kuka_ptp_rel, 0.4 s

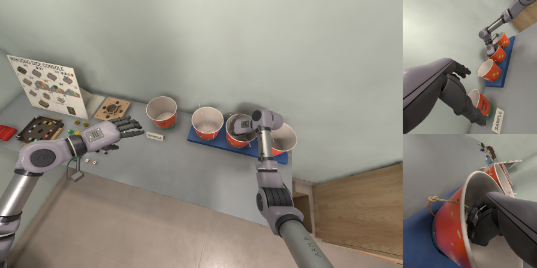R joints 34 2 68 34 -86 -89, 616 -205 860, 25 -8 -96, 8 99 -6, 0, tips 14 41 108, 21 49 109, 5 45 62, -12 43 55, -28 40 51. L joints 3 58 110 -86 51 124, 469 270 1096, 42 -19 -89, -43 82 -38, 96, tips 15 12 123, 26 -105 124, 5 -106 125, -16 -106 122, -39 -101 104. Torso joints 501. Base. Head 0 62. Camera 224 0 1596, 47 0 -88, 0 -100 0

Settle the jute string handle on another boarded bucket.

R: PTP_REL {A1 2.83, A2 -0.28, A3 -7.04, A4 0.24, A5 2.54, A6 -5.97}
